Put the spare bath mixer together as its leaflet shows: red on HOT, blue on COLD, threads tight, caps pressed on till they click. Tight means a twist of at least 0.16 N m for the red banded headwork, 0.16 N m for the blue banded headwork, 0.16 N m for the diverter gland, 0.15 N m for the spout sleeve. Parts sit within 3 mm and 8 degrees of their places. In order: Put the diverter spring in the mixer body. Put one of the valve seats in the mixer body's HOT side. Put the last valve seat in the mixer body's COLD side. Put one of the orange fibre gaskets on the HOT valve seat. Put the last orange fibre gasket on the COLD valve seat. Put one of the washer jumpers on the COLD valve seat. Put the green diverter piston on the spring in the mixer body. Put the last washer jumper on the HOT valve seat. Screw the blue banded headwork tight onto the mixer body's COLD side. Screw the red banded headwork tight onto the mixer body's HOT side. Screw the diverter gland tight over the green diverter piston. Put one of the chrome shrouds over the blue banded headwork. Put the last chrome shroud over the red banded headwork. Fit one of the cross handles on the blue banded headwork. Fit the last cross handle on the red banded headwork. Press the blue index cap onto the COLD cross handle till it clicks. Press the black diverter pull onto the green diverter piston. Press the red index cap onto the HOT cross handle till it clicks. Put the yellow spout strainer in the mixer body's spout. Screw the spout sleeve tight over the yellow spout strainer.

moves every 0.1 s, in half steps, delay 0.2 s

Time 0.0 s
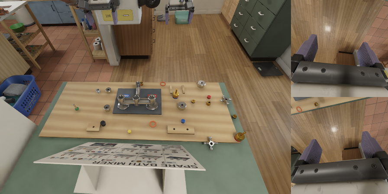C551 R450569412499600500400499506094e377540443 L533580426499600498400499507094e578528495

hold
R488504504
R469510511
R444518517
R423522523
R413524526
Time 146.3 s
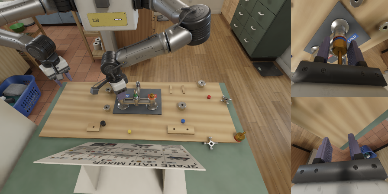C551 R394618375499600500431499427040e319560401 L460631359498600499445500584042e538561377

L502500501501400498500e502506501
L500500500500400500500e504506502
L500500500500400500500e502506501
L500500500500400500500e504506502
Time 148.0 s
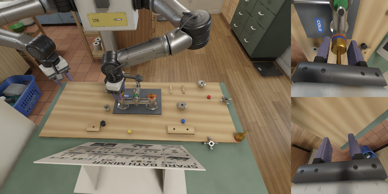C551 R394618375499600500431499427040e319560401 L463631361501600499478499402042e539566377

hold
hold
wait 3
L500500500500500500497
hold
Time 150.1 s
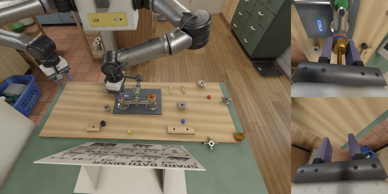C551 R394618375499600500431500427040e319560401 L463631362501600499478500403032e539566377

L499502497500566500500
L499502497500584500500e496492498
L499502497500592500500e494488498
L499502497500594500500e494492498
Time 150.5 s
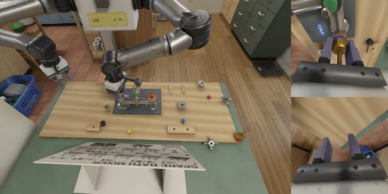C551 R394618375499600500431500427040e319560401 L463631361501600499451500413032e539565377

L499502497500594500500e496496498
L499500497499594502500e498496499
L497500497499594502500e498494499
L497500497500594500500e494494498
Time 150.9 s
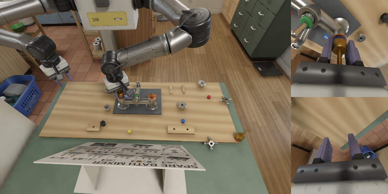C551 R394619375499600500431500427040e319560401 L463631360500600499407500464032e538563377

L497500497500594500500e496494498
L497500497499594502500e498496499
L497500497499596502500e498494499
L497500497499592502500
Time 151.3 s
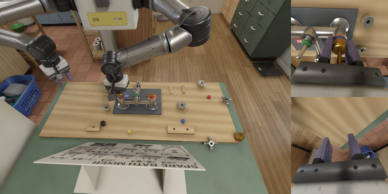C551 R394618375499600500431500427040e319559401 L462631359499600499405500531032e538562377

L496500498500574500500
L496500498500554500500
L496500498499530502500
L496500498499512502500
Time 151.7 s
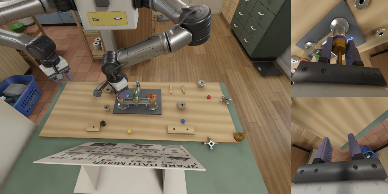C551 R394618375499600500431500427040e319559401 L461631359498600500443499582032e538561377

hold
hold
L496500498500524500500
L496500498500546500500
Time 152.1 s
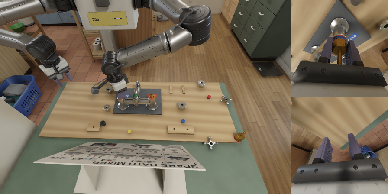C551 R394618375499600500431500427040e319559401 L461631360498600500454499589032e538561377

Re500498500 L496500498499556502500e496492498
L498500499499554502500
L500500500500534500500
L501500498500512500497
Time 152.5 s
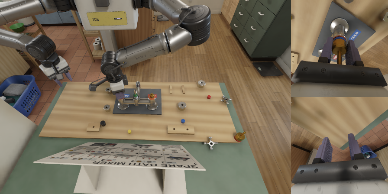C551 R394618375499600500431499427040e319559401 L460631360498600500479499598032e537561377

hold
hold
hold
hold
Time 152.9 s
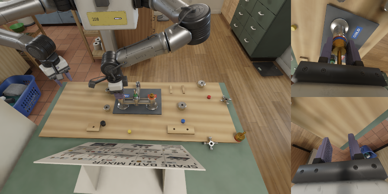C551 R394618375499600500431499427040e319559401 L460631360498600501494499600032e537560377

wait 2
L501500498500524500500
L501500498500546500500
L501500498500556500500
L501500498500554500500
L499500497500534500500
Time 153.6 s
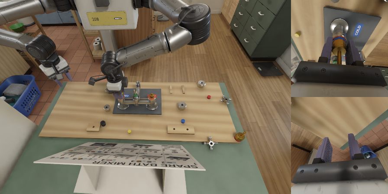C551 R394618375499600500431499427040e319559401 L459632360498600501515499599032e537560377

L499500497
hold
hold
L499500497500524500500
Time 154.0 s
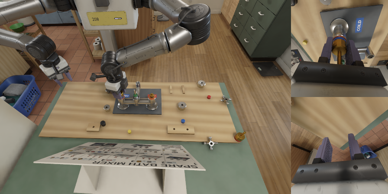C551 R394618375499600500431500427040e320559401 L459632361498600502535499594032e537560377

L499500497500548500500e498492499
L500500496500556500500
L500500496500552500500
L500500496499534502500
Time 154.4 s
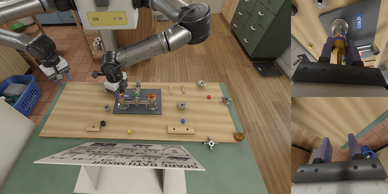C551 R394618375499600500431500427040e319559401 L459632361499600502555499584032e537560376

L500500496499512502497
hold
hold
hold
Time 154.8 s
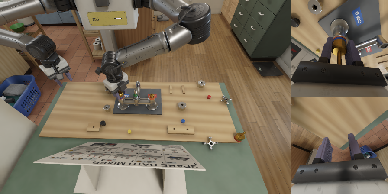C551 R394618375499600500431500427040e319559401 L459632362499600502570499571031e537560377

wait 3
L499498497498524499500
L499498497498548499500
L499498497500556500500
L497498497500552500500
L497500497500534500500
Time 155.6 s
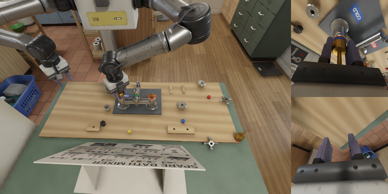C551 R394618375499600500431500427040e319559401 L460632362499600502584499554032e537560377

L497500497e498492499
hold
hold
L497500497500500500492
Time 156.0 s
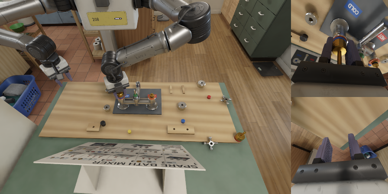C551 R394618375499600500431500427040e319559401 L460632362500600502593499537031e537559376

hold
hold
hold
hold
hold
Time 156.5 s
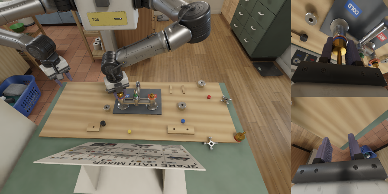C551 R394618375499600500431500427040e319559401 L460632362500600503593499536031e537559376

hold
L497500497500510500500
L497500497500520500500
L497500497500524500500
L497500497500524500500
hold
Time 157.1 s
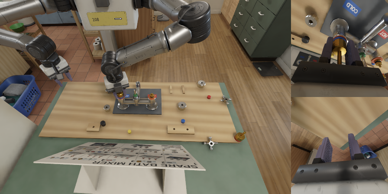C551 R394618375499600500431500427040e319559401 L460632362500600503596499528031e537559376

L497500497500506500500
hold
hold
L497500497499502502515
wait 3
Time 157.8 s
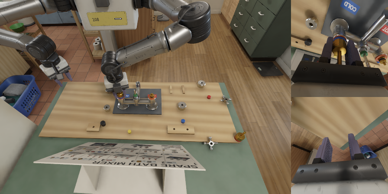C551 R394618375499600500431500427040e319559401 L460632362500600503598499521031e537559376

L498500499500502500500
hold
hold
hold
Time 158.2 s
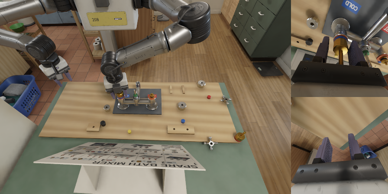C551 R394618375499600500431499427040e319559401 L460632362500600502598500520046e537559376

L500496500
L502488501
L503476499500496500500
L501466498500488500500
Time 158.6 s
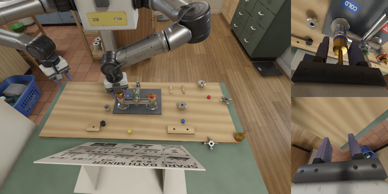C551 R394618375499600500431499427040e319559401 L460631362500600502598499520046e537559376

L500458500500478500500
L500454500500470500500
L504458500500466500500e508470506
L516464498500462500500
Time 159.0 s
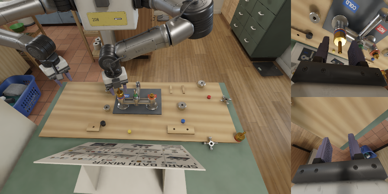C551 R394618375499600500431499427040e319559401 L460623362500600502595500531046e538555377

L528472494500462500500
L538482492501464498500
L543488490501464498500
L545492491500462500500
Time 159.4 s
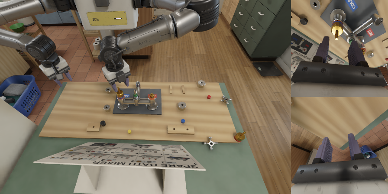C551 R394618375499600500431500427040e319559401 L464616361499600502583500556046e542550379

L544494493500462500500
L542494492500464500500
L542496492500464500500e530492521
L542496492500464500500
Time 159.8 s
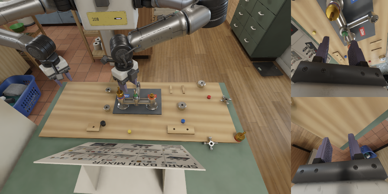C551 R394618375499600500431500427040e319559401 L473614358499600502564499577046e549549383

L543498490500464500500
L543498490500462500500
L545498491500462500500
L545498491500464500500
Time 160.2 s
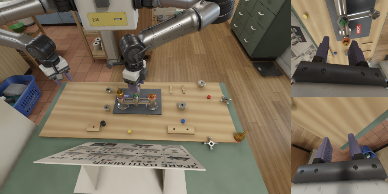C551 R394618375499600500431499427040e319560401 L483613356498600501540500591046e556549388

L545500491501464498500
L543500490501464498500
L544500488500462500500e523496523
L546502489500462500500
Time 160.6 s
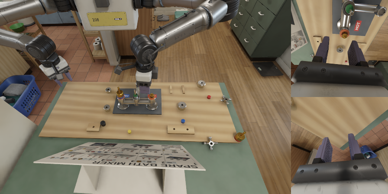C551 R394618375499600500431499427040e319560401 L493613353498600501514499599046e563549393

L545500491500464500500
L545498491500464500500
L545498491500464500500
L544500493500462500500
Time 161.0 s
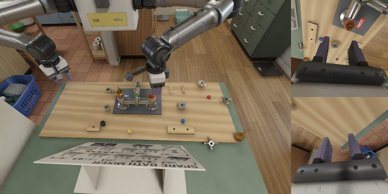C551 R394618375499600500431499427040e319560401 L503613351498600501486499599046e568549398

L544502493500462500500
L542502492501464498500
L542502492501464498500e515498517
L542502492500464500500e513496516
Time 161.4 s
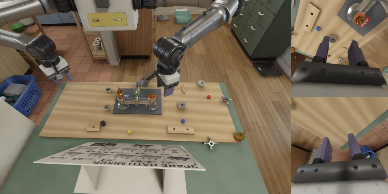C551 R394618375499600500431499427040e319560401 L513613348498600500458499591046e573551403

L542502492500462500500
L542502492500462500500
L543502490500464500500
L543504490498464499500
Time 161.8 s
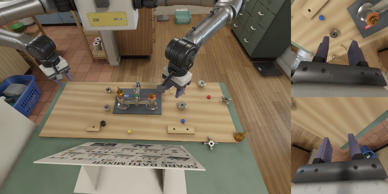C551 R394618375499600500431500427040e319560401 L523614346498600500435499576046e576551407

L545504491498464499500
L545504491500464500500
L545504491500464500500
L545504491501462498500
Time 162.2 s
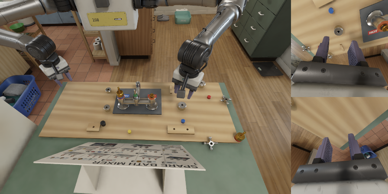C551 R394618375499600500431499427040e319560401 L533614344498600499417499555046e579552411

L544504493501462498500
L544504493500464500500e508500512
L544504493500464500500e506498511
L543504490500462500500e505500509
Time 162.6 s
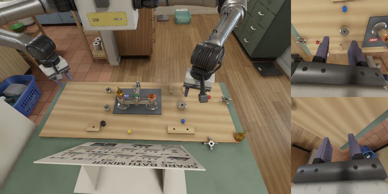C551 R394618375499600500431499427040e319560401 L543615342499600499404499529046e581553414

L534504492500472500500
L514502497500488500500
hold
hold
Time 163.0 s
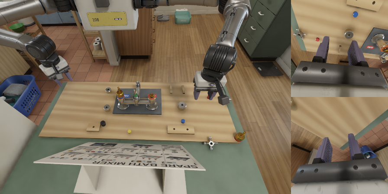C551 R394618375499600500431499427040e319559401 L551616341499600499400499507046e582554416

hold
L519502495500484500500
L539506490500468500500
L546508489500462500500
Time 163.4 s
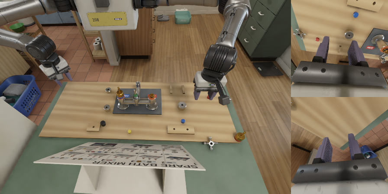C551 R394618375499600500431499427040e319560401 L551616341499600499400499506046e582554416

L543506490500462500500
L542506492500464500500
L544508493498464499500
L544508493498462499500
